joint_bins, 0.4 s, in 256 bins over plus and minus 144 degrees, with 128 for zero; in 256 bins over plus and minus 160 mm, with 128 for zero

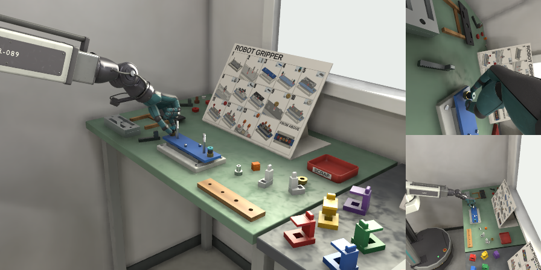R joints 15 70 44 -17 -26 -22, 647 -194 59, 7 -50 -86, 99 16 -1, 4, tips 14 29 122, 15 64 122, 7 33 76, -8 28 69, -17 31 61. Torso joints 708. Base. Camera -281 -968 529, 76 53 -38, 58 -82 0

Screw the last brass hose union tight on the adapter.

135 128 134 171 120 68 16 128 128 128 128 128 128 128 129 132 128 129 131 128 128 131 128 128 128 128
